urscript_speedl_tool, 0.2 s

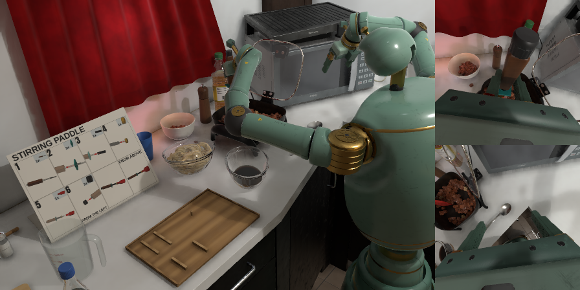R 405 607 1544, -21 87 45, 91 1 41, 98. L 1 609 1561, -32 54 78, 93 0 38, 26. Base. Camera 1801, -4 51 86, 100 8 0

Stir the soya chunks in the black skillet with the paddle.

speedl(in_tool([0.000, 0.000, 0.000, 0.00, 0.00, 0.00]), a=5) # right
rq_move(27) # right
speedl(in_tool([0.000, 0.000, 0.000, 0.00, 0.00, 0.00]), a=5) # left
rq_move(255) # left
set_base([0.000, 0.000, 0.00])
